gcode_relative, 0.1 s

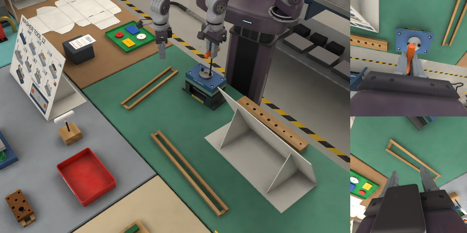R 396 -204 1032, 0 0 -100, 76 65 0, 60. L 360 27 1101, 0 1 -100, -24 -97 -1, 15. Base. Camera 1384 559 1974, -55 -39 -74, -57 82 0

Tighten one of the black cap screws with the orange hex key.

T2 G91 G1 X0.0 Y0.0 Z0.0 A0.0 B0.0 C0.0 S0.2
